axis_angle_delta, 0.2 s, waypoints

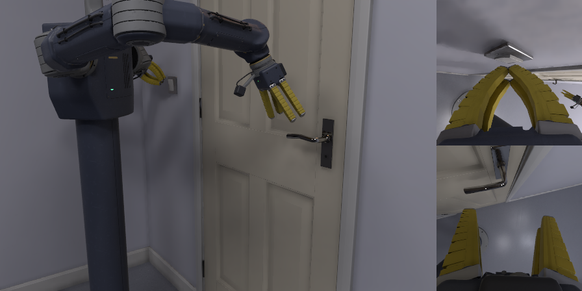R 685 -141 1095, 42 17 -89, 49 -87 6, 110. L 22 573 1163, 80 13 -58, 59 -32 74, 0. Camera 756 -1214 1241, -24 95 -21, 97 24 -1

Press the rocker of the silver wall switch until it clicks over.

right position: 0.0 0.0 0.0
left position: 1.6 -0.5 -1.6; rotation: -0.48 0.74 -0.47 0.2
